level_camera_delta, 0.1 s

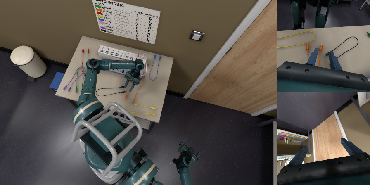R 387 1245 91, 52 71 48, -68 0 73, 110. L -41 1245 505, -37 78 -51, -81 0 58, 36. Base. Camera 1344, 3 93 35, 100 -3 0

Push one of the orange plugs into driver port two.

R500500500 L494524479491494506501 B500500500
